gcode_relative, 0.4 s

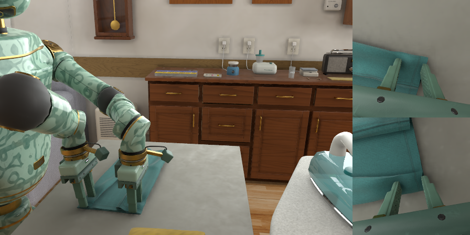R 354 -121 18, 14 -1 -99, -7 -100 0, 38. L 487 -127 17, 0 1 -100, -6 -100 -1, 36. Base. Camera 675 -825 487, -11 94 -31, 99 12 0

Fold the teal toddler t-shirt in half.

T1 G91 G1 X-0.2 Y0.0 Z-1.0
T2 G91 G1 X-0.1 Y-0.5 Z-1.0 A0.0 B0.0 C0.0 S39.1
